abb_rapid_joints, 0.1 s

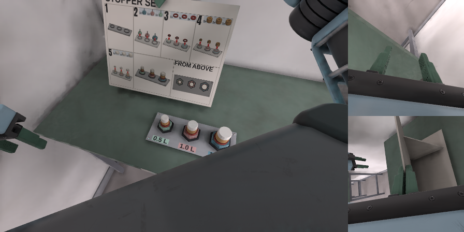R joints 128 29 -87 50 -45 80 -21, 665 -157 293, 7 75 -66, 70 -51 -50, 3. L joints 117 60 -80 125 97 -99 -127, 406 263 145, 0 0 -100, 21 98 0, 56. Torso joints 413. Base. Camera 176 -24 455, 51 -18 -84, -34 -94 0
T_ROB_R: MoveAbsJ [127.7,29.5,-86.7,49.6,-45.0,80.2,-20.8], vmax, fine, tool0;
T_ROB_R: g_MoveTo 2.7;
T_ROB_L: MoveAbsJ [116.8,60.3,-79.6,124.9,96.9,-98.8,-126.8], vmax, fine, tool0;
T_ROB_L: g_MoveTo 55.8;
Set_torso [412.5];
Set_base [0.0,0.0,0.0];

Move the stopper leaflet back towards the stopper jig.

T_ROB_R: MoveAbsJ [126.1,26.1,-87.1,46.5,-45.8,78.2,-20.6], vmax, fine, tool0;
T_ROB_R: g_MoveTo 0.0;
T_ROB_L: MoveAbsJ [116.9,60.3,-79.6,125.0,96.9,-98.8,-126.7], vmax, fine, tool0;
Set_base [0.0,0.1,0.0];
